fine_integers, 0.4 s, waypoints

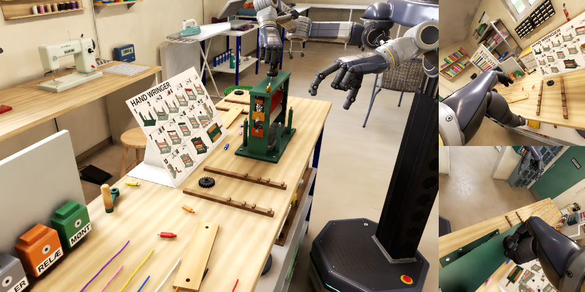R 535 -30 288, 0 0 -100, 1 100 0, 0, tips 15 28 125, 19 41 116, 6 44 74, -10 40 66, -21 39 59. L 488 360 318, 42 0 -91, -91 0 -42, 86, tips 15 4 124, 24 -97 125, 6 -98 126, -10 -40 66, -21 -39 59. Base. Camera 847 1120 600, -9 -88 -47, -99 11 0
53456,-2955,28831,93,31395,-38,0,1479,2795,12478,1925,4072,11633,626,4352,7409,-976,4000,6602,-2142,3909,5935,48846,35951,31816,-19833,19782,-4363,8623,1517,377,12413,2399,-9705,12534,634,-9788,12557,-953,-4040,6594,-2100,-3867,5909,0,0,0

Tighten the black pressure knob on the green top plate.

53730,-2556,28008,106,31393,7,2543,1484,2960,12425,1005,9677,12478,630,4355,7424,-982,3996,6610,-2141,3917,5933,48996,36071,31692,-19851,19791,-4371,8610,1512,447,12401,2406,-9724,12531,630,-9838,12566,-957,-4045,6557,-2081,-3878,5871,0,0,0
